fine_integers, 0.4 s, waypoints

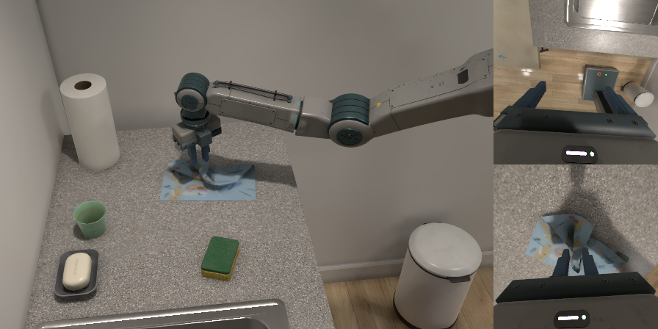R 740 -491 66, -1 -6 -100, -89 -46 4, 23. L 451 378 298, 0 0 -100, 0 -100 0, 110. Camera 742 598 987, -8 -75 -66, -99 12 -1
74001,-49131,6591,26392,-16032,288,2282,45050,37850,29818,31413,-2,-25,11000

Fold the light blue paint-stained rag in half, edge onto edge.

72283,-53380,4473,21641,-22727,-13,2282,45062,37846,29821,31418,-3,-12,11000
